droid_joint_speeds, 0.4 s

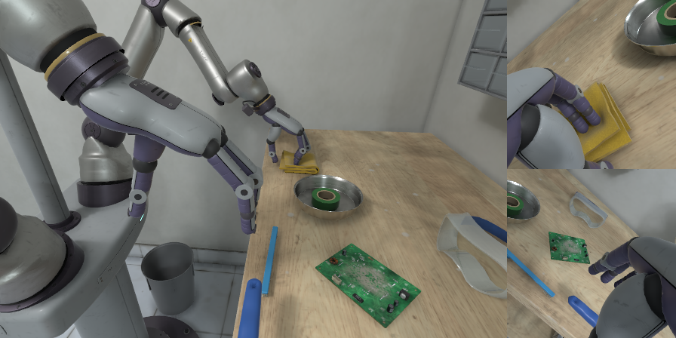R joints -17 -12 129 -43 38 37, 381 -278 188, 0 0 -100, 100 2 0, 106, tips 16 -12 136, 28 115 137, 5 116 138, -18 116 134. L joints -5 24 125 -109 16 97, 543 173 28, 0 0 -100, -99 12 0, 44, tips 16 -21 136, 25 -81 138, 6 -82 137, -15 -83 133. Camera 453 -533 372, 0 88 -47, 100 0 0

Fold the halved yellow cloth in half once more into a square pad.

[0.00, 0.00, 0.00, 0.00, 0.00, 0.00, 0.00, 0.000, 0.000, 0.000, 0.000, 0.000, 0.000, 0.000, 0.000, 0.000, 0.000, 0.000, 0.000, 0.00, 0.00, 0.00, -0.02, 0.00, 0.02, 0.66, 0.000, -0.010, 0.000, 0.000, 0.011, 0.000, 0.000, 0.011, 0.000, 0.001, 0.010, 0.000]
